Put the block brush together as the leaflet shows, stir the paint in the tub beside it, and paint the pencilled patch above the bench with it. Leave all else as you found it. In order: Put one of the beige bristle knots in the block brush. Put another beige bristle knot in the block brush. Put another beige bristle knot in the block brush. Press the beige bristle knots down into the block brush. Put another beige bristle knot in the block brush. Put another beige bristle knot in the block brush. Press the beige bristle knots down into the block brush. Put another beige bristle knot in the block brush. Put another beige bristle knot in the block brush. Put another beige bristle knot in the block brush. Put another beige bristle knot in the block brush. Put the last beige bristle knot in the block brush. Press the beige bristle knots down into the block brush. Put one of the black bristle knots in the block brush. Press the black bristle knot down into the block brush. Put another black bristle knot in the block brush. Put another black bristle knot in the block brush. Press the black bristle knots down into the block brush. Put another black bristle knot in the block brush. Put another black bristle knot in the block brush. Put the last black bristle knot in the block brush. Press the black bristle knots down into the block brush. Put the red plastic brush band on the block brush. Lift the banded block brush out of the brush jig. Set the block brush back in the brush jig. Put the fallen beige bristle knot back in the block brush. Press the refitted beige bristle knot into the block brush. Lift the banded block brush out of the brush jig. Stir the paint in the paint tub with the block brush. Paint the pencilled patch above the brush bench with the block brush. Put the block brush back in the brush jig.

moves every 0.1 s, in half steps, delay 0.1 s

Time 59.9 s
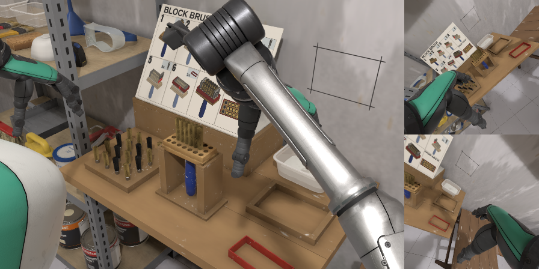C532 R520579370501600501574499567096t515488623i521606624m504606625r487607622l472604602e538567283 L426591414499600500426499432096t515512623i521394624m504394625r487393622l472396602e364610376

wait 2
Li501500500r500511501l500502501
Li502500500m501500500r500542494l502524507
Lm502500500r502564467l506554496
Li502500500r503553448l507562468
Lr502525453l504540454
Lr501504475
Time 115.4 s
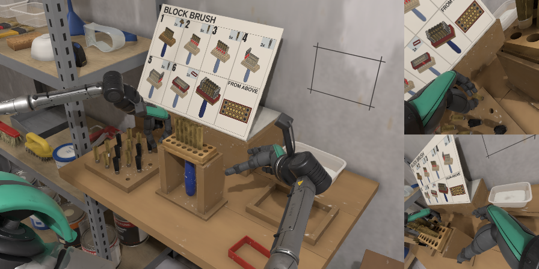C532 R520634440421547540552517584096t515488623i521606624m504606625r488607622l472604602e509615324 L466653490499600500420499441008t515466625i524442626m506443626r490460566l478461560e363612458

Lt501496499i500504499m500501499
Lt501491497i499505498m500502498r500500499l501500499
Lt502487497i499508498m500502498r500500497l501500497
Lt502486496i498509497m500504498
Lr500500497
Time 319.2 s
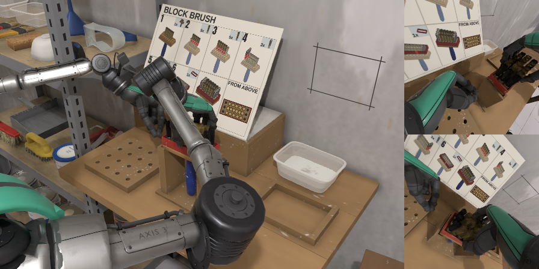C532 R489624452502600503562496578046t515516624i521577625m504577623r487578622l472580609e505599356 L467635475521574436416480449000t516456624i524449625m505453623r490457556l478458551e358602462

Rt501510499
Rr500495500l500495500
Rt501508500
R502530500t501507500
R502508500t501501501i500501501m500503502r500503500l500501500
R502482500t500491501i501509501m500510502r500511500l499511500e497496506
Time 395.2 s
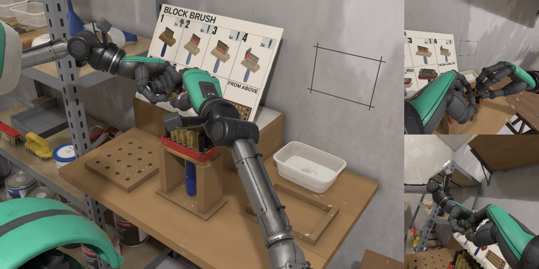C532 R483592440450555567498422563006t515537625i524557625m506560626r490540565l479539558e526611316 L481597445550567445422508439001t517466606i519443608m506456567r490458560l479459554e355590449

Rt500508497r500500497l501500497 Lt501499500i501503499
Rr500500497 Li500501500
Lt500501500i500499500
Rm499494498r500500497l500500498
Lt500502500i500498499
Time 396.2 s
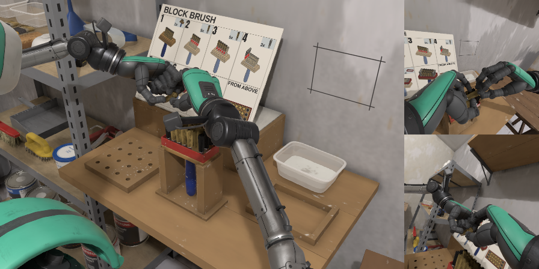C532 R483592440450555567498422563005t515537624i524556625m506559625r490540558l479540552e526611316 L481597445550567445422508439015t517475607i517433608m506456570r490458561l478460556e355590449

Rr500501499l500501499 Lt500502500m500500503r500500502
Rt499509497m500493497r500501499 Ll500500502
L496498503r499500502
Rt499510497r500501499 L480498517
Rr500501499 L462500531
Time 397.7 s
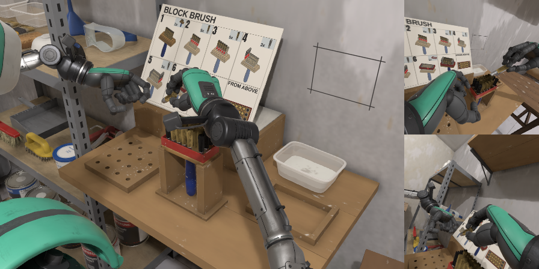C532 R483592440450555567498422563005t515538624i524556625m506559626r490542556l478541551e526611316 L458609458550567445422508439021t516479607i517427608m506457574r490460566l478461560e336592441

hold
R501498492490498487500
R506496483480498474500
R510496481476498471500e518444500
R510500485476498471500
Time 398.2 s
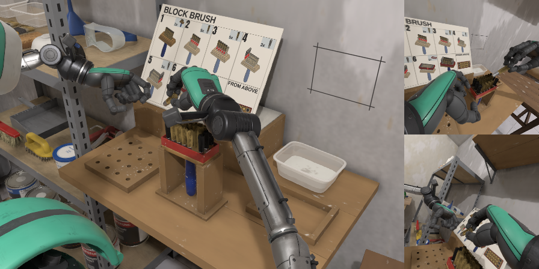C532 R484592437457566561489429569005t515538624i524556625m506559626r490542556l478541551e529604315 L459609458550567445422508439021t516479607i517427608m506457574r490460566l478461560e336592441

R509506489476498469500
R507510491476498469500
R505512493476498469500
R505516495476498471500
R506516497476498471500
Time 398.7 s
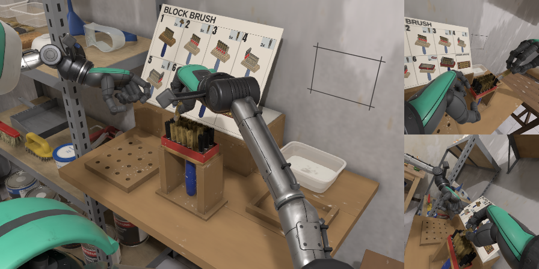C532 R486595434474585546473448581005t515538624i524556625m506559626r490542556l478541551e530597319 L459609458550567445422508439021t516479607i517427608m506457574r490460566l478461560e336592441

R504518499476498469500t498511496i500497499m500491495
R503518504476498469500
R501522506476498471500
R506536511483498480500
R512548517491500489500t498507498i499500500m499493497
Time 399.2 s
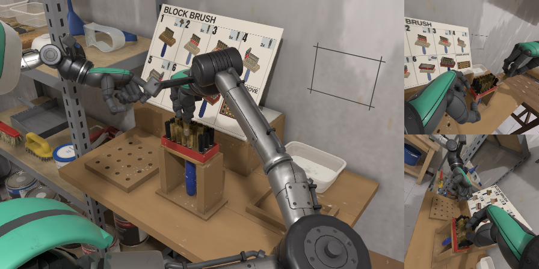C532 R488601434498597525461477589005t515537624i524555625m506559625r490542556l478541551e529589329 L459609458550567445422508439021t516479607i517427608m506457574r490460566l478461560e336592441

R515548518e497508508
R513540519500500498500
R510528513t499508498i500499500m500493497
R503520506
hold
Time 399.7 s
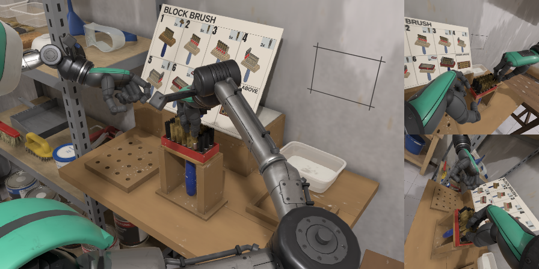C532 R492612438503598520459483590005t514537624i524556625m506559625r490542556l478541551e528591332 L459609458550567445422508439021t516479607i517427608m506457574r490460566l478461560e336592441

R500502500
hold
hold
R498502502
R498506502
R500510502
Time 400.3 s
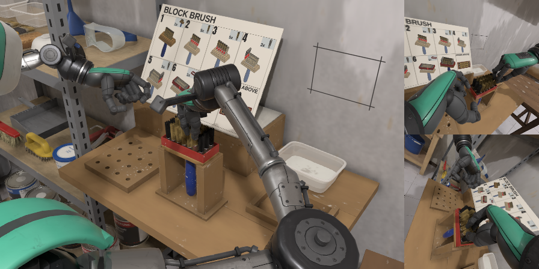C532 R491613439503598521459482590005t514537625i524556625m506559625r490542556l478541551e528592332 L459609458550567445422508439021t516479607i517427608m506457574r490460566l478461560e336592441

R502510502
R502510502
R500512502
R500512502t499510497i499498499m500492497
R502512502t500511496i499497499
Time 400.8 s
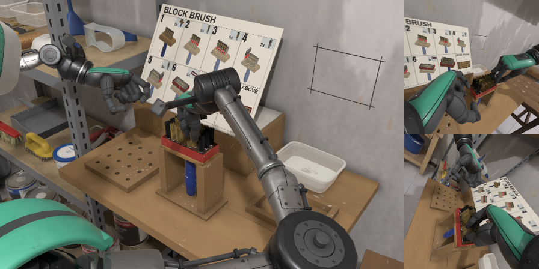C532 R491615439503598521459482590005t514537625i524556625m506559625r490542556l478541551e528593332 L458609458550567445422508439021t516479607i517427608m506457574r490460566l478461560e336592441

Rm500492497
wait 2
R502504500
R502498498
R501498496
R501498496
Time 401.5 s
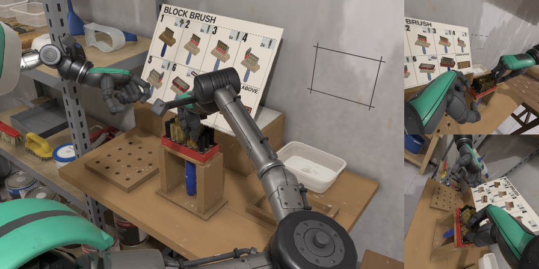C532 R492615439504598521460482590005t515537624i524556625m506559625r490542556l478541551e528593332 L459609458550567445422508439021t516479607i517427608m506457574r490460566l478461560e336592441

hold
R500496498
R500498498
hold
hold
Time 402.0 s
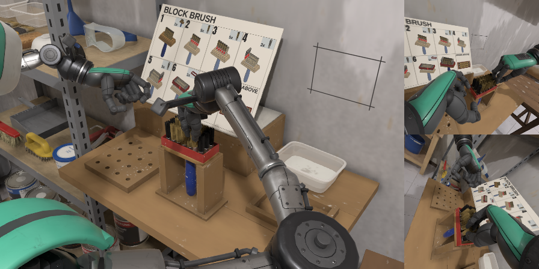C532 R492614439503598521460482590005t515537624i524556625m506559625r490542556l478541551e528593331 L459609458550567445422508439021t516479607i517427608m506457574r490460566l478461560e336592441

R500502500
R500504500
R500506502
R500508502
R500508500
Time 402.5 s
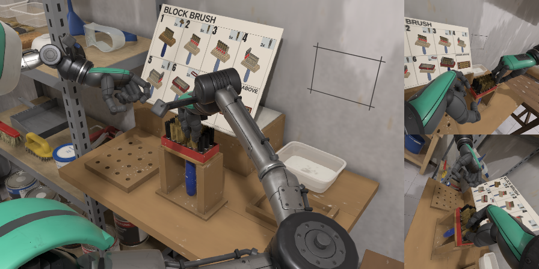C532 R492615439503598521460482590005t515537624i524556625m506559625r490542556l478541551e528593331 L459609458550567445422508439021t516479607i517427608m506457574r490460566l478461560e336592441

R500506500
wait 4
R500504500
hold
R498506502t500509497i500498499m500494497
Rt500503499i500499500m500498499
R498504500t500499500i500501500m500501500
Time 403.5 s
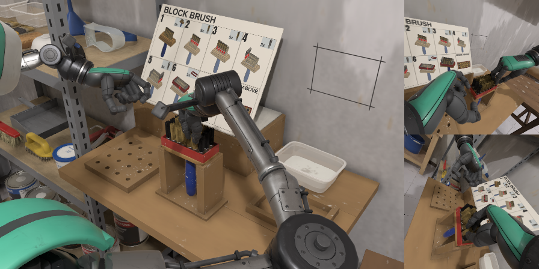C532 R492616439503598521460482590005t515537624i524556625m506558625r490542556l478541551e528594331 L459609458550567445422508439021t516479607i517427608m506457574r490460566l478461560e336592441

Rt500499500i500502500m500502500
Rt500499500i500503500m500503501
Rt500499500m500503501
Rm500504501
R500500500
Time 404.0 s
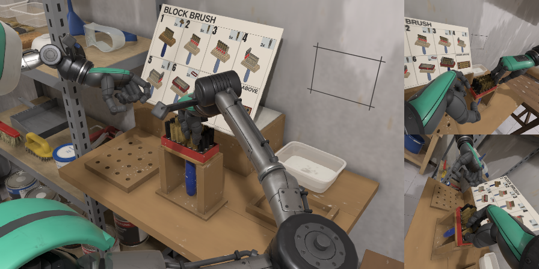C532 R492616439503598521460482590009t515534625i524559625m506559624r490542556l478541551e528594331 L459609458550567445422508439021t516479607i517427608m506457574r490460566l478461560e336592441

R498494502m501505502
R498482502
R498476500
R500482498
R500492498t500499500i500501500m500498500r500500503l500499501
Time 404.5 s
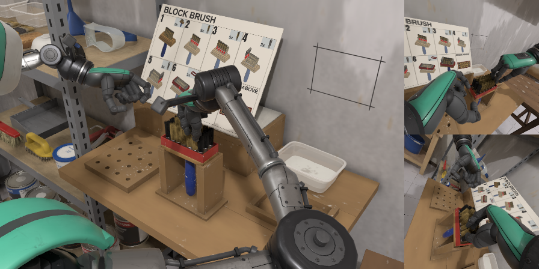C532 R492613439503598521460482590012t515534625i524559625m507563626r490542556l478541551e528592332 L459609459550567445422508439021t516479607i517427608m506457574r490460566l478461560e336592441

Rm499497499r500499504l500498505
Rr500498507l500499504
Rr500500504l500499503
Rr500500504l500500502
R500498500r500500502
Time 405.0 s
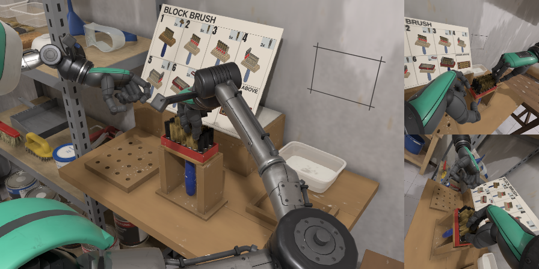C532 R492612439503598521460482590012t515533625i524560625m506561625r490541562l478540555e528592332 L459609458550567445422508439021t516479607i517427608m506457574r490460566l478461560e336592441

R502490500505498507500l501500502
R504480501508498515500r500500502
R509476505511500521500r500500502l500500502
R509476509513500522500l500500502
R508480513513498521500r500499501
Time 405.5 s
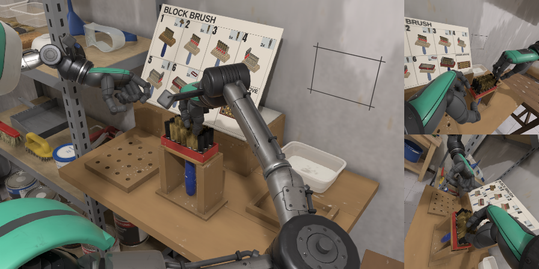C532 R492609440494597526461474588012t515533625i524560625m506561625r490541565l479540558e528594330 L459609458550567445422508439021t516479607i517427608m506457574r490460566l478461560e336592441

R508486515510498517500
R505492509506500511500
R503500504
hold
hold
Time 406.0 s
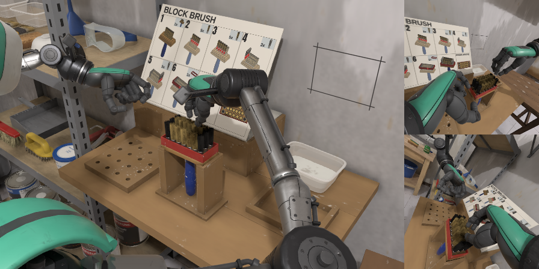C532 R494606443482593532464463586012t515533625i524560625m506561625r490540566l478540559e528597330 L459609458550567445422508439021t516479607i517427608m506457574r490460566l478461560e336592441

Ri500501500
Rt515506499i501514502m501505502r500500501
Rt538521491i503541499m501529506r499499515l500499506
Rt549539477i503564486m500564498r496525547l497506529
Rt536551462i501564474m498576483r493576548l487542544
Rt506554456i499540477m497563472r493599520l478575525
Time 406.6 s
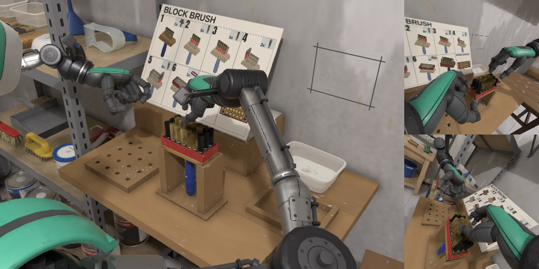C532 R494606443482593532464463586028t551550618i527598625m507589631r490540584l480539568e528597330 L459609458550567445422508439021t516479607i517427608m506457574r490460566l478461560e336592441

Rt495534470i499519486m498533477r496579489l482572501
Rt490517486i500507493m499509492l492539489
Rt495501500i497494506m500491507r500510492l499510493
Rt496488509i491463523m499453522r500484510l500496503
Rt489473513i491430527m500410503r504430514l508464511
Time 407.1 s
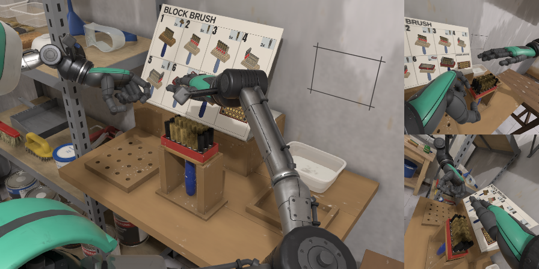C532 R494606443482593532464463586024t559601576i525636605m504644611r483641602l457614593e528597330 L459609458550567445422508439021t516479607i517427608m506457574r490460566l478461560e336592441

Rt478460509i495422516m502407466r507403481l517431493
Rt468454499i499441502m502440453r506422454l518433468
Ri501472496r504466451l508459457
Rt485482495i500490497l504489474
Rt494494496i500495499m501499494r500500492l504499492
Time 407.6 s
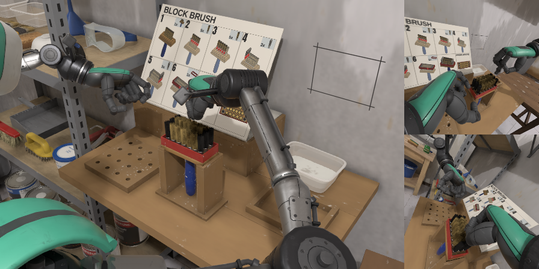C532 R494606443482593532464463586000t526548585i517551625m506544580r490540571l476538566e528597330 L459609458550567445422508439021t516479607i517427608m506457574r490460566l478461560e336592441

R500502498t496497496i500498500m501500495r500500497l501501496
R499514496t498498498i500498500
R501528492i500499500e502506488
R501530494
R502526498
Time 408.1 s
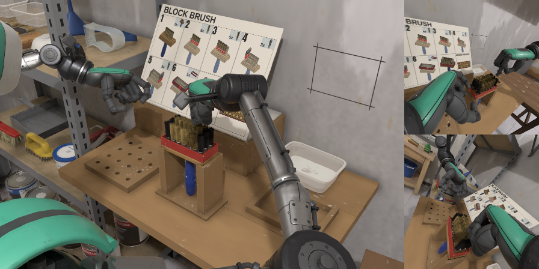C532 R494609442482593532464463586000t521544581i517547624m507543575r490540566l478539560e528598328 L459609458550567445422508439021t516479607i517427608m506457574r490460566l478461560e336592441

R500520500
R500518498
R500516498
R500514498
R500518500
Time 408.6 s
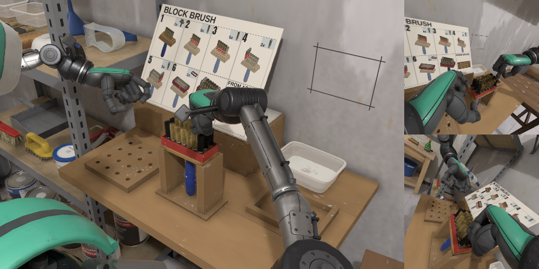C532 R494614441482593533465463586000t521544581i517547624m507543575r490540566l478539559e528600327 L458609458550567445422508439021t516479607i517427608m506457574r490460566l478461560e336592441

R500520502
hold
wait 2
R500510502
R501502504
R499496508
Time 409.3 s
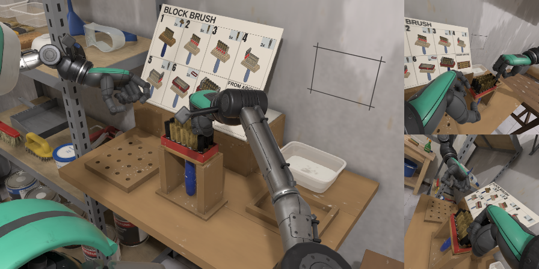C532 R494614441482593533465463586000t521544581i517548625m507543575r490540566l478539559e528600327 L458609458550567445422508439021t516479607i517427608m506457574r490460566l478461560e336592441

R499494508
R499498504
R500504500
R500512498
R500518500
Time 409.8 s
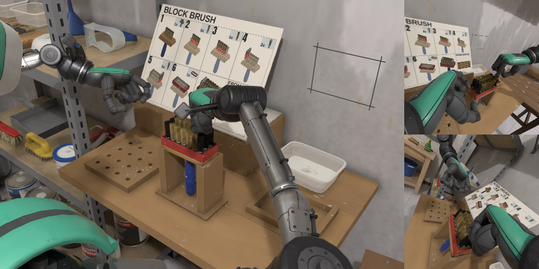C532 R494614442482593533464463586000t521544581i517548624m507543575r490540566l478539559e528600328 L459609458550567445422508439021t516479607i517427608m506457574r490460566l478461560e336592441

R500524500
R500528502
R500530502
R501532504
hold
